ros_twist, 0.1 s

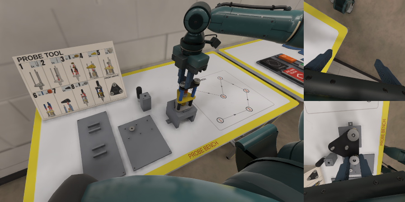R 414 -315 1040, 0 0 -100, -99 -15 0, 24. L 278 361 967, 0 0 -100, -29 96 0, 110. Base. Head -26 46. Camera 102 -35 1357, 63 -30 -72, -43 -90 0

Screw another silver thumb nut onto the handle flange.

right_twist: {linear: {x: 0.000, y: 0.000, z: 0.010}, angular: {x: 0.00, y: 0.00, z: -1.92}}
right_gripper: {position: 0.000}
left_twist: {linear: {x: 0.000, y: 0.000, z: 0.000}, angular: {x: 0.00, y: 0.00, z: 0.00}}
left_gripper: {position: 0.110}
cmd_vel: {linear: {x: 0.000, y: 0.000}, angular: {z: 0.00}}
head: {pan: 0.00, tilt: 0.00}
